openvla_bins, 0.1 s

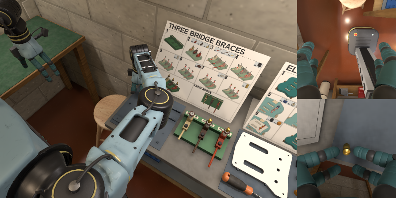R -41 -47 896, -3 59 81, -20 79 -58, 19, tips 19 -18 109, 19 18 109, -19 18 109, -19 -18 109. L -405 -113 696, -2 59 81, 86 43 -29, 112, tips 19 66 131, 19 -66 131, -19 -66 131, -19 66 131. Base. Camera 1553, 2 -59 -81

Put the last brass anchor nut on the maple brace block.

128 128 128 128 128 128 39 128 130 128 128 126 128 128 126 128 128 130 128 128 128 128 128 128 128 255 128 128 128 128 128 128 128 128 128 128 128 128 128 128 128
